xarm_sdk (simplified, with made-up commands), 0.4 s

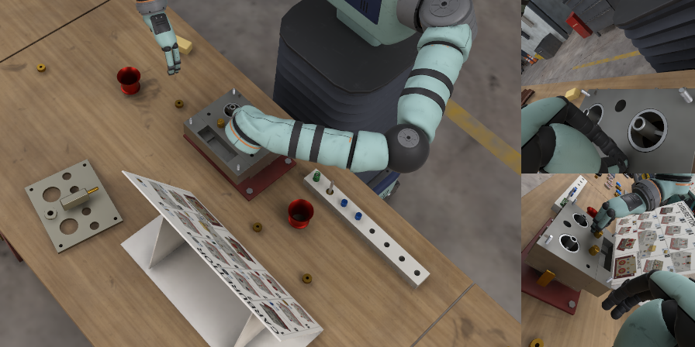R 475 -172 966, -1 0 -100, 36 93 0, 54, tips 13 6 105, 18 73 105, 3 72 105. L 465 64 910, 0 0 -100, 53 85 0, 0, tips 16 -34 103, 15 -39 103, 6 -37 52. Base. Camera 1048 630 2143, -38 -33 -86, -73 68 6
right.set_servo_cartesian([475.4, -172.2, 966.3, 179.9, -0.4, 159.2])
right.set_gripper_position(571)
right.move_thumb(12.8, 5.7, 104.7)
right.move_index(17.8, 72.5, 105.5)
right.move_middle(3.0, 72.4, 104.9)
left.set_servo_cartesian([465.4, 63.6, 910.5, -179.9, -0.1, 147.9])
left.set_gripper_position(0)
left.move_thumb(15.7, -34.0, 102.6)
left.move_index(15.2, -39.3, 103.2)
left.move_middle(5.7, -37.5, 52.4)
base.move(0.0, 0.0, 0.0)

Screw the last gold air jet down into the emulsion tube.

right.set_servo_cartesian([475.7, -172.2, 966.1, 179.9, -0.4, 159.2])
right.set_gripper_position(573)
right.move_thumb(13.0, 5.8, 104.7)
right.move_index(17.7, 72.9, 105.4)
right.move_middle(3.1, 72.3, 104.8)
left.set_servo_cartesian([464.7, 66.8, 909.3, -180.1, -0.1, 112.5])
left.move_thumb(12.9, -33.1, 104.5)
left.move_index(14.3, -41.4, 105.3)
left.move_middle(4.7, -36.5, 62.4)
base.move(0.1, 0.0, 0.0)
